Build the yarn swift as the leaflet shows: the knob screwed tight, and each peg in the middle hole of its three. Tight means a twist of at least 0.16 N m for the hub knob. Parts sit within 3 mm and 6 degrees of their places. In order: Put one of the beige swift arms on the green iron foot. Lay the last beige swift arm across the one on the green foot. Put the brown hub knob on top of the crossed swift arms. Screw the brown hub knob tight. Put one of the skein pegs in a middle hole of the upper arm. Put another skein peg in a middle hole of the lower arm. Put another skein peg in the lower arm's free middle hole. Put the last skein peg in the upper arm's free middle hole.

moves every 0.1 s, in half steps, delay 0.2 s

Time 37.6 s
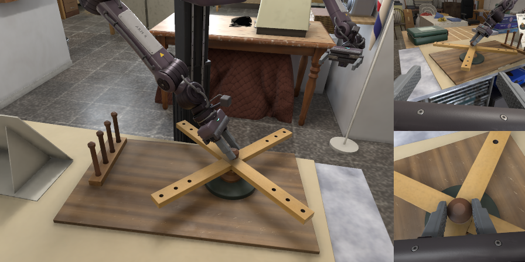C534 R537631421562574474462500408035e442527458 L640595514437512423423506564110e638524610

hold
R499500502500506500500
R497500500500520500500
R498500499500532500500
R498500499500542500500
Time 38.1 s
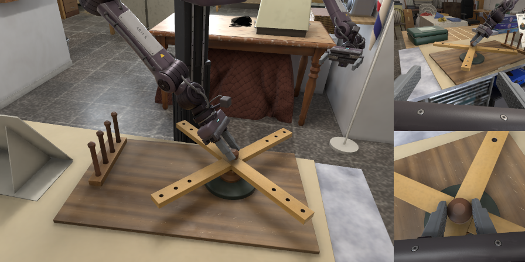C534 R537631420560574470456500410035e442528459 L640595514437512423423506564110e638524610

R497500498500550500500
R497500498500554500500
R496500499500552500500
R497500500500548500500
R497500500500536500514
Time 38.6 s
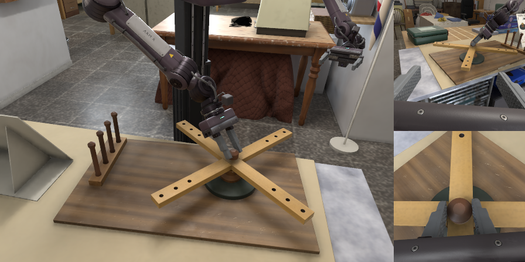C534 R536631420540574447420500440035e444533460 L640595514437512423423506564110e638524610

R499500502500518500511
hold
hold
R497500500508500503500
R497502500524500511500
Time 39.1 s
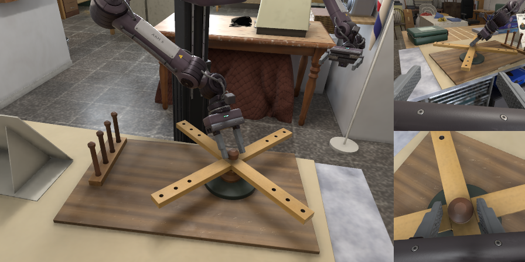C534 R536632420530575441411499454049e447537460 L640595514437512423423506564110e638524610

R497502500537500518500
R498502503542500521500e546500479
R496502505546496525500
R495500506543468530500
R496500509538430529500
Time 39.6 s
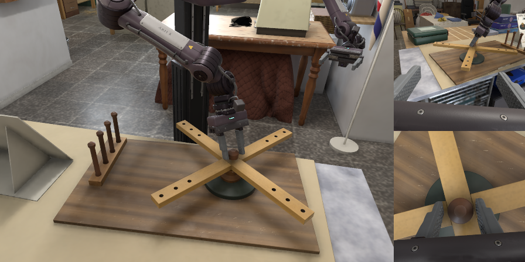C534 R536633420517593468412500452046e455536456 L640595514437512423423506564110e638524610

R497502508528410526500
R495502506519404524500
R495500504510404520500 L496498502
R497498500505406514500
R497498500502406507500
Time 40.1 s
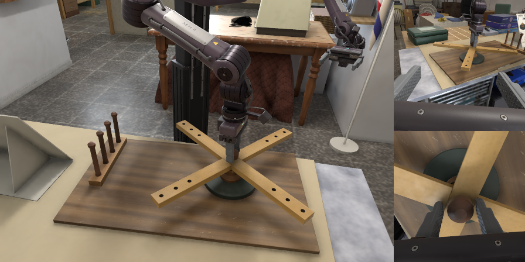C534 R535633421503600499474500403046e472532450 L640595514437512423423506564110e638524610

R496498499499408502500
R494498501498438499500
R496498502500476500500
hold
hold
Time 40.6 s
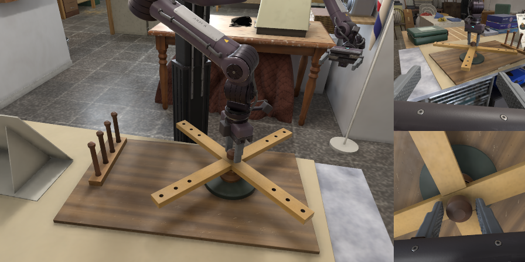C534 R535633421500600500537500407046e476528449 L640595514437512423423506564110e638524610

R500500500500500500480
hold
hold
hold
hold
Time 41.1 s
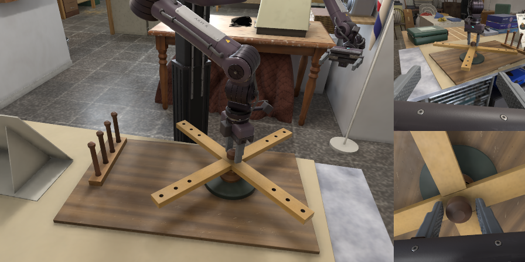C534 R535633421499600500538500407042e476528449 L640595514437512423423506564110e638524610

hold
R497498500500504500500
R497498500498540499500
R497498500498586499500
R497498500500610500500
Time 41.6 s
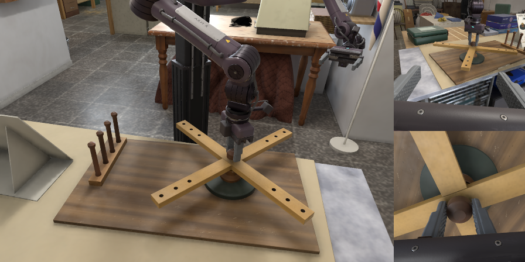C534 R535633421500600500525500403035e476529449 L640595514437512423423506564110e638524610

R497500500500616500500
R496500502498616499500
R498500503498614499500
R498500503500614500500
R498500503500616500500
